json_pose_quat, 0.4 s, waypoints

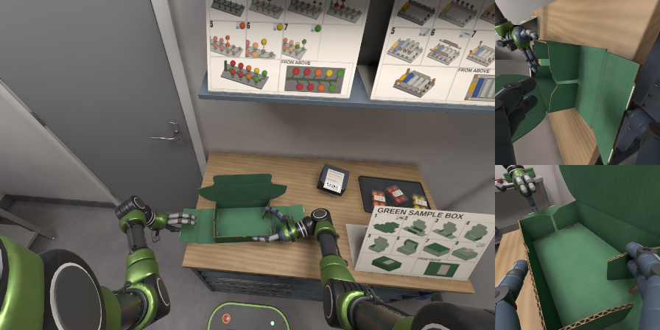R 463 -25 951, 31 88 -35, 93 -35 -6, 122, tips 0 -71 146, 12 66 147, -12 70 147. L 431 281 944, 11 -88 -47, -6 46 -88, 100, tips 0 59 146, 12 -58 147, -12 -58 147. Base. Head 5 53. Camera 102 8 1832, 60 5 -80, 8 -100 0
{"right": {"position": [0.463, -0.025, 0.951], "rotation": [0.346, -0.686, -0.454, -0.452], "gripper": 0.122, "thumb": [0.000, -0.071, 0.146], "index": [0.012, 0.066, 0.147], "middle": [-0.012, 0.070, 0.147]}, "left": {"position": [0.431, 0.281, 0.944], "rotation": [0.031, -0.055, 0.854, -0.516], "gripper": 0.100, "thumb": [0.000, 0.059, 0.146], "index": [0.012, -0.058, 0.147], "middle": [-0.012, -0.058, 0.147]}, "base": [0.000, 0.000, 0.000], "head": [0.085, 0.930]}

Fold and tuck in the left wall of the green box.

{"right": {"position": [0.463, -0.025, 0.940], "rotation": [0.362, -0.701, -0.440, -0.429], "gripper": 0.104, "thumb": [0.000, -0.064, 0.148], "index": [0.012, 0.064, 0.148], "middle": [-0.012, 0.063, 0.148]}, "left": {"position": [0.433, 0.265, 0.943], "gripper": 0.099}}
